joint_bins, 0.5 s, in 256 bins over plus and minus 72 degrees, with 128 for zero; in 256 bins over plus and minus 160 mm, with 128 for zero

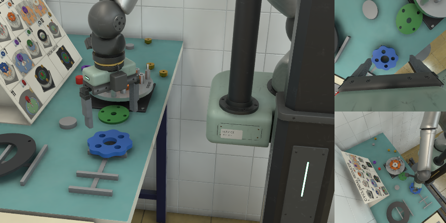R joints -68 42 52 115 -47 47 102, -111 435 77, 0 0 -100, 73 -68 0, 110. Torso joints 532. Camera -1028 182 614, 86 12 -49, 14 -99 1

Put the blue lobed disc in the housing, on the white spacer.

117 134 124 126 122 126 137 255 128
